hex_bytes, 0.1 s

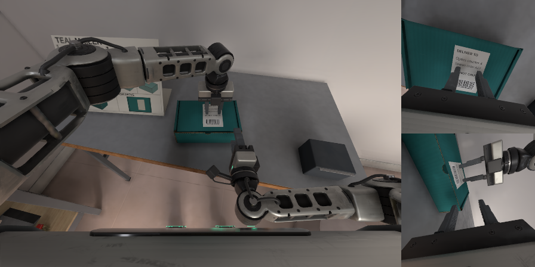R 112 398 250, 1 17 99, 0 -99 17, 48. L 48 418 387, 0 100 6, 100 0 0, 36. Base. Head 0 56. Camera 521, 0 83 56, 100 0 0

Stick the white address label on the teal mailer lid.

7618037DE7C67DE80573C7FE7FD819800800800AC1800800800800800
